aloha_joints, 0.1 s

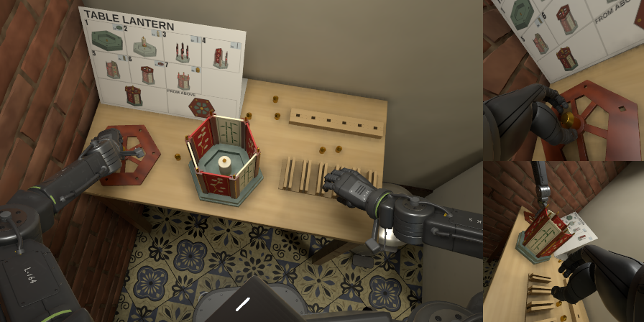R joints 56 82 -101 133 -2 -21 62, 368 -204 196, 22 14 -97, 71 66 26, 25, tips 12 21 104, 17 58 106, 3 58 105, -10 58 102, -23 60 92. L joints 61 42 -106 65 31 -32 84, 589 324 44, 0 0 -100, -97 -25 0, 37, tips 12 -14 105, 20 -64 105, 6 -64 105, -8 -34 55, -18 -33 50. Torso joints 878. Base. Camera 151 25 1063, 34 -3 -94, -9 -100 0
[1.071, 0.729, -1.845, 1.134, 0.549, -0.556, 1.464, 0.46, 0.012, -0.014, 0.105, 0.020, -0.064, 0.105, 0.006, -0.064, 0.105, -0.008, -0.034, 0.055, -0.018, -0.033, 0.050, 0.976, 1.428, -1.769, 2.326, -0.036, -0.367, 1.089, 0.31, 0.012, 0.021, 0.104, 0.017, 0.058, 0.106, 0.003, 0.058, 0.105, -0.010, 0.058, 0.102, -0.023, 0.060, 0.092, 0.878, 0.000, 0.000, 0.000]

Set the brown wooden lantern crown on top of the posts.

[1.045, 0.704, -1.837, 1.088, 0.532, -0.535, 1.474, 0.47, 0.012, -0.014, 0.105, 0.020, -0.064, 0.105, 0.006, -0.065, 0.105, -0.008, -0.033, 0.055, -0.018, -0.033, 0.050, 0.975, 1.428, -1.769, 2.326, -0.037, -0.366, 1.090, 0.31, 0.012, 0.020, 0.105, 0.017, 0.058, 0.106, 0.003, 0.058, 0.105, -0.010, 0.058, 0.102, -0.023, 0.059, 0.092, 0.878, 0.000, 0.000, 0.000]
